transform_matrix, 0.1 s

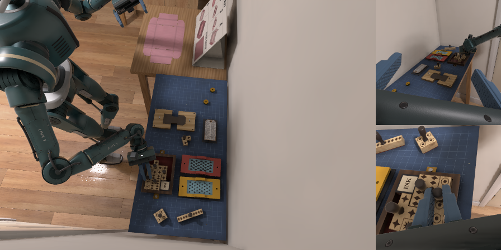R 397 -482 53, 17 -77 -62, -98 -20 -2, 14. L 373 155 332, 34 -94 -7, -89 -29 -34, 110. Base. Camera 503 -697 1016, 8 42 -90, 99 -9 5
right matrix: 0.105 -0.980 0.168 0.397 -0.607 -0.197 -0.770 -0.482 0.788 -0.021 -0.616 0.053; gripper: 0.014
left matrix: -0.298 -0.893 0.336 0.373 -0.176 -0.295 -0.939 0.155 0.938 -0.339 -0.069 0.332; gripper: 0.110
base: 0.000 0.000 0.000

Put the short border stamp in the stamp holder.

right matrix: 0.105 -0.980 0.167 0.397 -0.609 -0.196 -0.769 -0.483 0.787 -0.021 -0.617 0.051; gripper: 0.010
left matrix: -0.298 -0.894 0.336 0.374 -0.176 -0.294 -0.939 0.155 0.938 -0.339 -0.070 0.332
